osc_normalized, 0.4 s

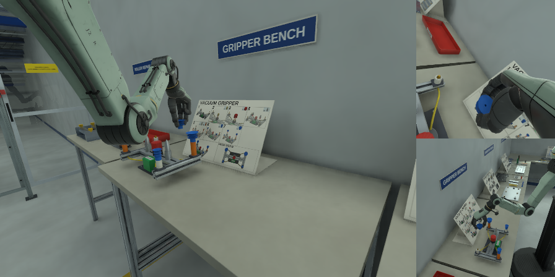R 698 89 1034, -1 -1 -100, 100 -1 -1, 35, tips 19 28 148, 31 83 150, 8 83 150, -13 52 67. Base. Camera -126 -319 1193, 92 31 -26, 30 -95 -7

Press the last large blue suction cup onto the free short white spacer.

[0.136, 0.569, -0.048, -0.006, -0.009, 0.336, 0.64, 0.000, 0.000, 0.000, 0.000, 0.000, 0.000, 0.000, 0.000, 0.000, 0.000, 0.000, 0.000, 0.000, 0.000, 0.000]
